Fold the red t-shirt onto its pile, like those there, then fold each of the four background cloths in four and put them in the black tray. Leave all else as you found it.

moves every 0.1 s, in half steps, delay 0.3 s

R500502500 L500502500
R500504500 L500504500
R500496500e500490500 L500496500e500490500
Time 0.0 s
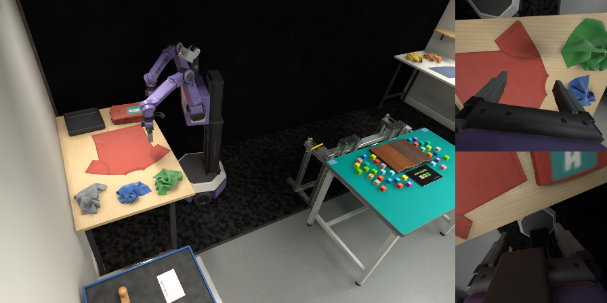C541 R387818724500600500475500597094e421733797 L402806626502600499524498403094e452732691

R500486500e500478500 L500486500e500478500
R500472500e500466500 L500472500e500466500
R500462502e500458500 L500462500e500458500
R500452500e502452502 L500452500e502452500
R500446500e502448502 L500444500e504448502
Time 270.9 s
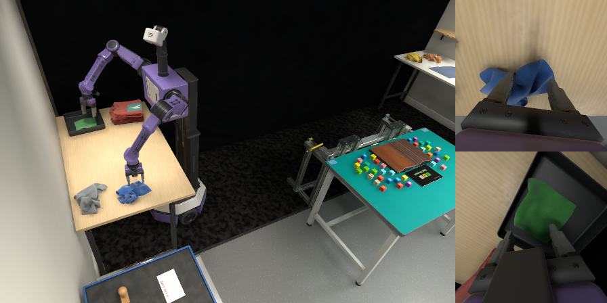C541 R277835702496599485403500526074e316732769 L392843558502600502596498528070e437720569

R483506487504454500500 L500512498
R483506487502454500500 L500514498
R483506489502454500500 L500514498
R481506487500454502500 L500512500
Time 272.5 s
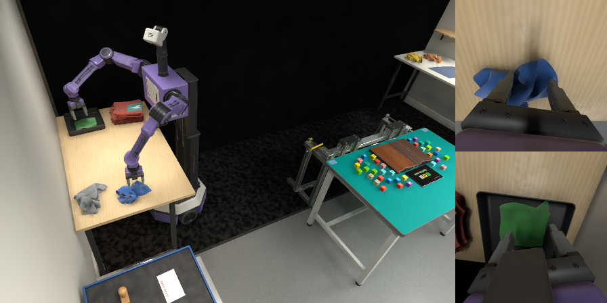C541 R264835696510599493437500422074e308740753 L392848557502600501596498528070e435724568

R490508496498454496500 L500512500e496504500
R490510498500454494500 L498512500e496504500
R490510498500456494500 L500514500e494504500
R492512498500456494500 L500514500e496506498
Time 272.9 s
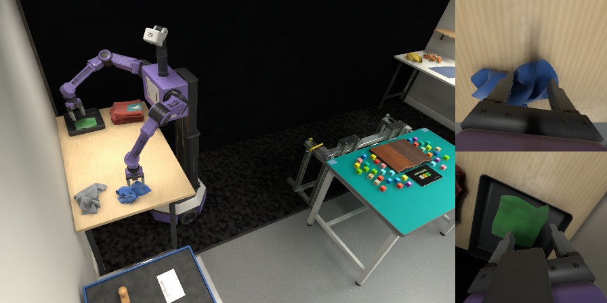C541 R261835695514599495461501408074e307743749 L392850557502600502596498528070e434725568

R492514498500456492500 L500514500e496506498
R492516500502456492500 L500514500e498506498
R490520500502456490500 L500512500e498506498
R490520500502456490500 L500512498e496504500
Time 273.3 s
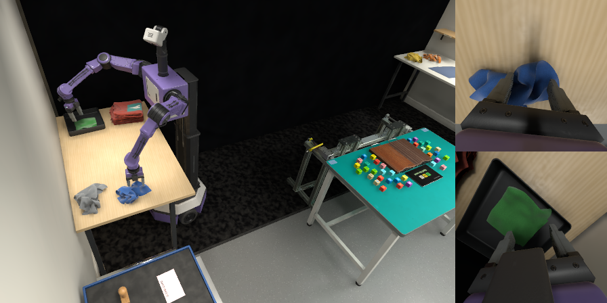C541 R259836695519598500488502401074e306746744 L392851557502600501596498528070e433725568

R492520500501456488500 L500512498
R494520502501456488500 L500514498
R494520502501460488500 L500512500
R494518504503466488500 L500512500
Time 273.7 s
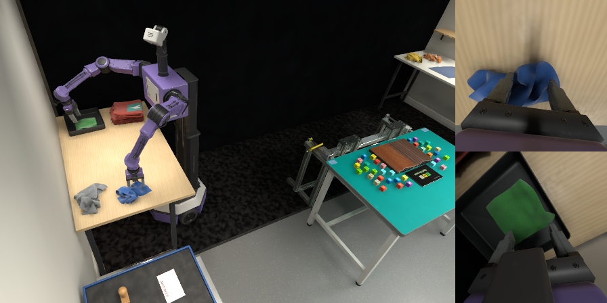C541 R257838696525597507516503401074e305751737 L392852557501600501596498528070e432726568

R496516502502474490500
R498514502500480492500 L500510500
R500512502500488496500
hold
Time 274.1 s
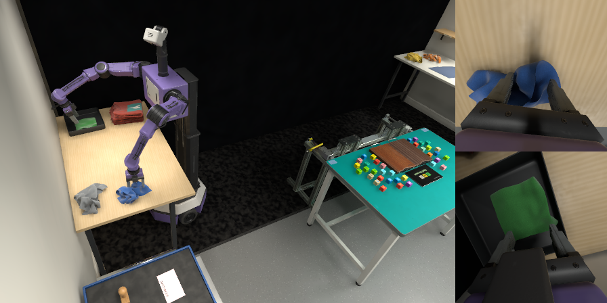C541 R256841696530595513537502407074e306756729 L392853557502600501596498528070e432727567

hold
hold
hold
R512506497494498504460
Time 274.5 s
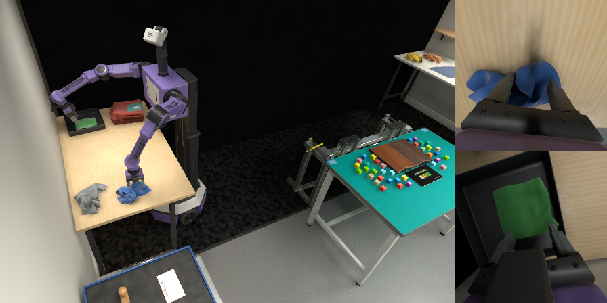C541 R256841696531594515542501409074e306758727 L392853557501600501596498528070e431727567

R526506493488496509460
R546508492477494517460
R559510489471494521500
R563520489467496522500
R559528487467496520500 L502506500
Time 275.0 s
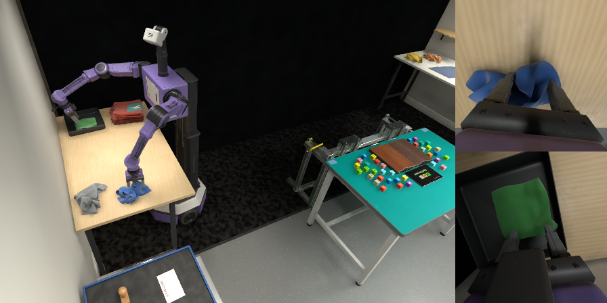C541 R258842695527596512543499410034e305753736 L392854557502600502596498528070e431727567

R549538490469498518500
R536542494475500513500e515516561
R522532497486500507500
hold
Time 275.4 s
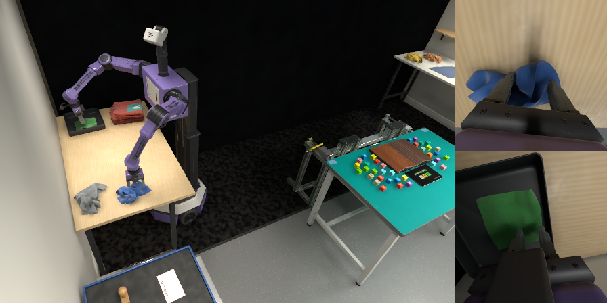C541 R268845693514599494547488412032e308749754 L392853557501600501596498528070e432727567

R502510498498500502500
hold
R500506500
hold
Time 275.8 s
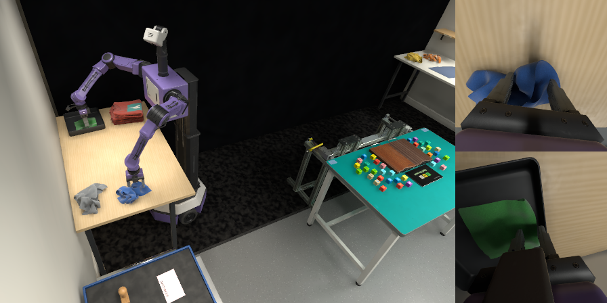C541 R272849692509599486548483414032e309751759 L392853557501600501596498528070e432727567

R500506502
R500516500
R500528500
R500536498
R498538500502500500500
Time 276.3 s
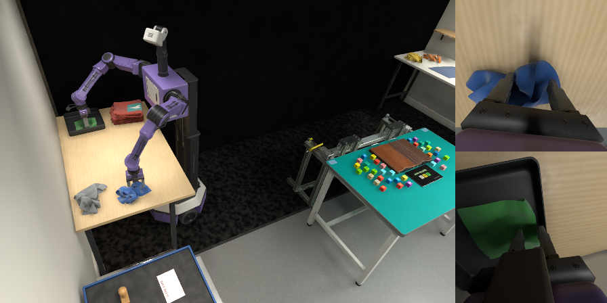C541 R272849692508599485548483414032e309751759 L392853557501600501596498528070e432727567

R498538500
R498534500502500502500
R500526500
hold
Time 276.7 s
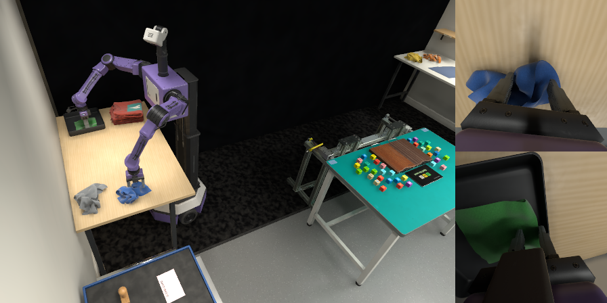C541 R271854692508599486548484414032e308753756 L392853557501600501596498528070e432727567

hold
hold
R500506500500500500497
R500506500500500500508
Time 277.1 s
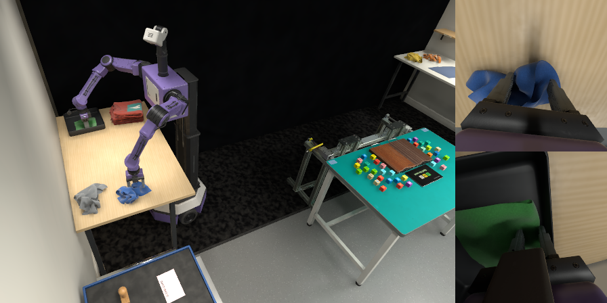C541 R271857692508599487548485413032e308754755 L392853557501600501596498528070e432727567

R500506500500500500508
hold
R500506500500500500497
hold
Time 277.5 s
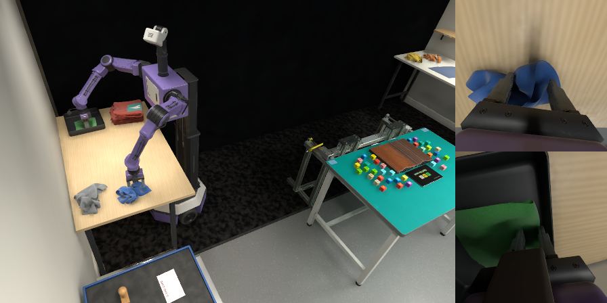C541 R271857692508599487548485413029e308754755 L392853557501600501596498528070e432727567

R500506500500500500497
hold
R500506500500500500497
hold
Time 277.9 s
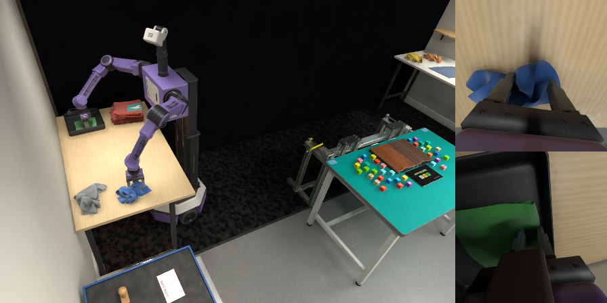C541 R271857692508599487548485413023e308754755 L392853557501600501596498528070e432727567

R500506500500500500497
hold
R500506500500500500497
hold
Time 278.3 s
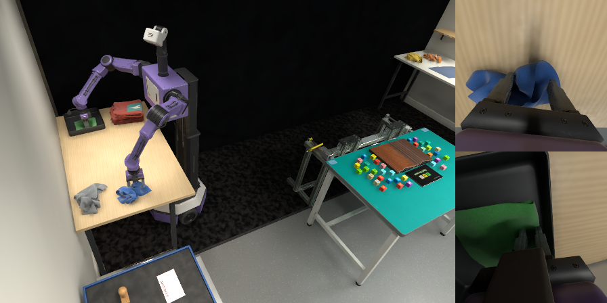C541 R271857692508599487548485413017e308754755 L392853557501600501596498528070e432727567

R500506500500500500497
hold
R500506500500500500497
hold
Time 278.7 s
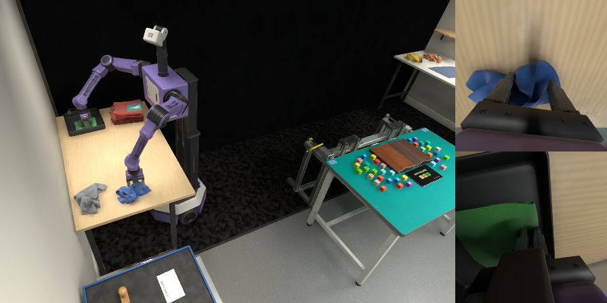C541 R271857692508599487548485414011e308754755 L392853557501600501596498528070e432727567

R500506500500500500497
hold
hold
hold
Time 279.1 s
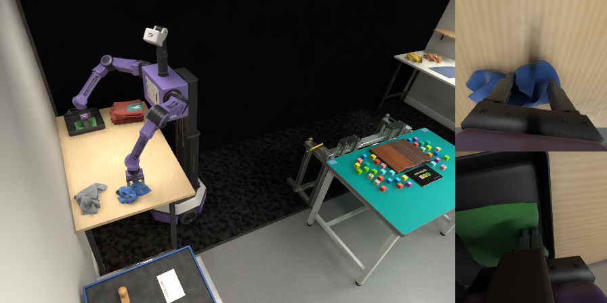C541 R271857692508599487548484414003e308754755 L392853557501600501596498528070e432727567

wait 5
R498498500502500502500
R498488502506500504500
R498472502510500504500
R500462504512500507500
R500450504512500507500
R500444506510500506500e505476516
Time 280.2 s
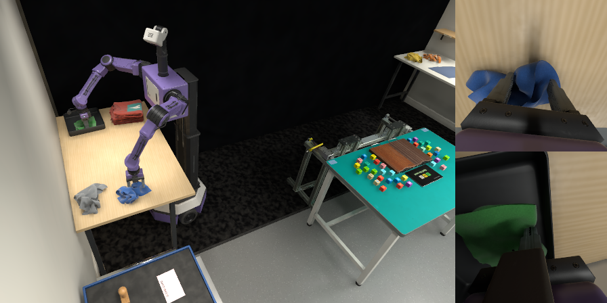C541 R271855692506599488548487413002e308752755 L392853557501600501596498528070e432727567

R498440508508500504500
R496438508508502502500
R494438508506502502500
R494438508506502502500
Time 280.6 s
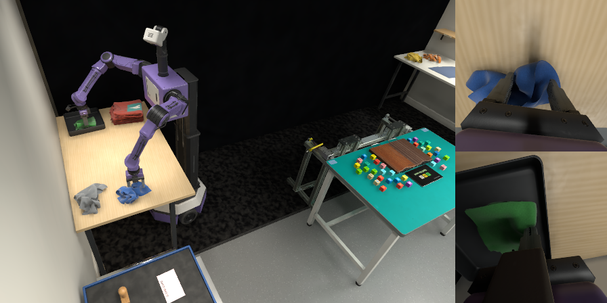C541 R271845694502600495548494413002e309747758 L392853557501600502596498528070e432727567

R496436508
R498436508504500502500
R498444508504500500500
R498452506504502500500
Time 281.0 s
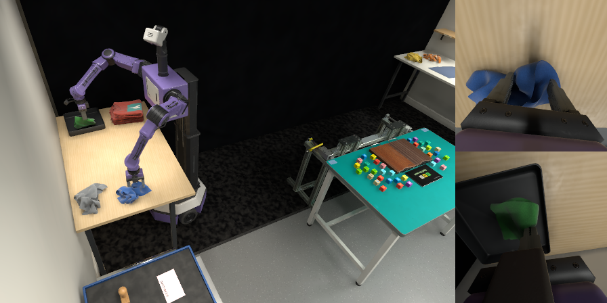C541 R269833695501600498547498412002e310742761 L392853557501600501596498528070e432727567

R498462504
R498472502
R500486502
R500496500
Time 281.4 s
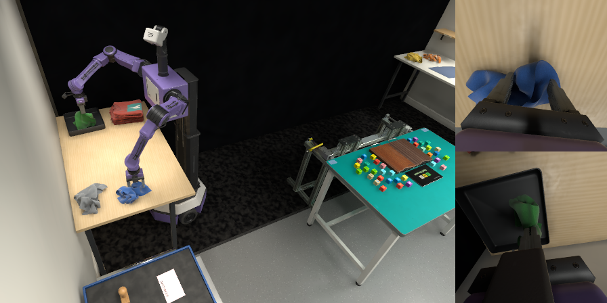C541 R269822696500600500547500412002e312739763 L392853557501600501596498528070e432727567

hold
hold
hold
hold
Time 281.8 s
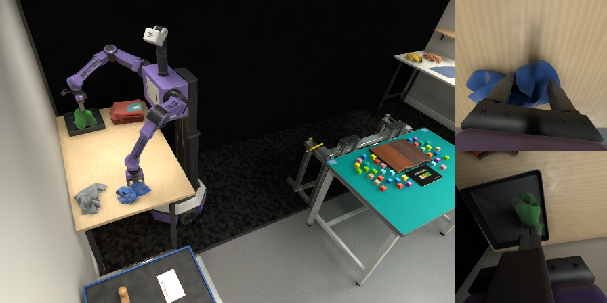C541 R269819697500600500547500412002e312738763 L392853557501600501596498528070e432727567

hold
hold
hold
hold
